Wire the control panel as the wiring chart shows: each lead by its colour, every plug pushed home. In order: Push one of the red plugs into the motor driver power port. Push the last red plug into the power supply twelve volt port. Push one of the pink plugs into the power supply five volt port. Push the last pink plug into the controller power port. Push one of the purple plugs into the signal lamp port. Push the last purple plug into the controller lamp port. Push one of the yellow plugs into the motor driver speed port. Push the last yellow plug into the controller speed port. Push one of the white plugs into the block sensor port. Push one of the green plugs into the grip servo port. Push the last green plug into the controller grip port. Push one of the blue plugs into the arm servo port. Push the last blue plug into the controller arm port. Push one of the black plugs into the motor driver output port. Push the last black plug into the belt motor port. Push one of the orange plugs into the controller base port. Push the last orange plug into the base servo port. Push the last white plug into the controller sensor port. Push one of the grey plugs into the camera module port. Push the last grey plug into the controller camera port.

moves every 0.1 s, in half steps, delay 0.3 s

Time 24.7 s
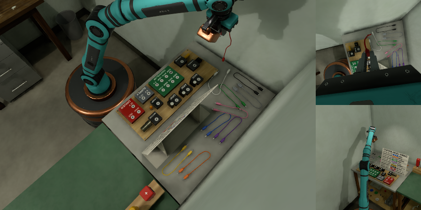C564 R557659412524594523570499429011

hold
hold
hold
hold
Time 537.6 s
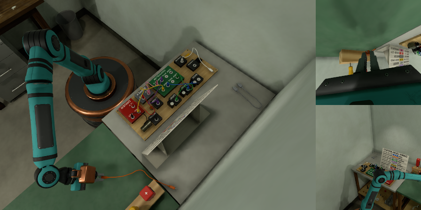C564 R420737274574567503496500600011

R490488504
R490490504
R490492504
R488492503
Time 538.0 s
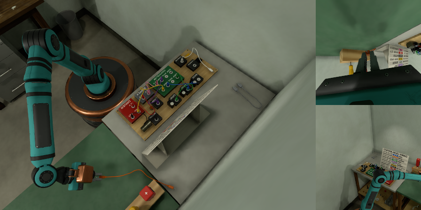C564 R418735274574567503496500600011

R488492503
R488492503
R488492503
R488492503
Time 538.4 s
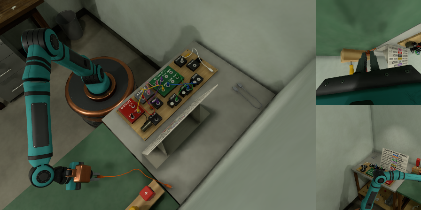C564 R416734274574567503496500600011

R486494503500502500500
R486494503
R486494503
R488494502
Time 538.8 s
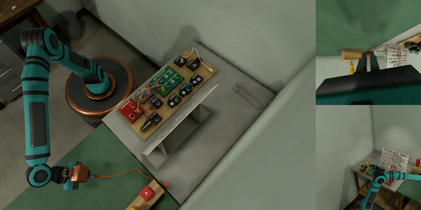C564 R413733275574567503496500600011

R488496502
R488496504
R486494504
R488494504
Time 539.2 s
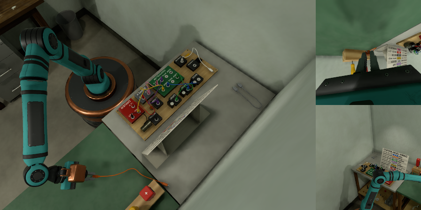C564 R411733275574567503497500600011

R488494504500502498500
R488494504
R486494504
R486494504
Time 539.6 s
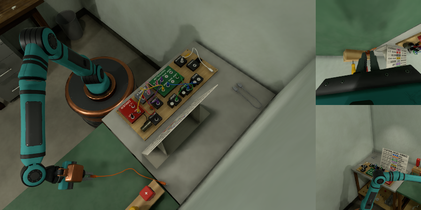C564 R408733275574567502497500600011

R486496504
R488494504
R488496502
R488494502
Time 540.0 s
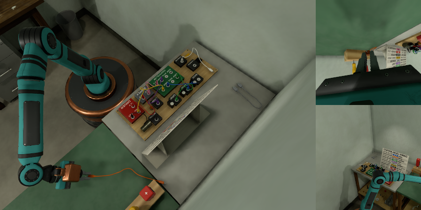C564 R406732275575566502497500600011

R486496502
R486494504
R488496504
R488494504500502500500
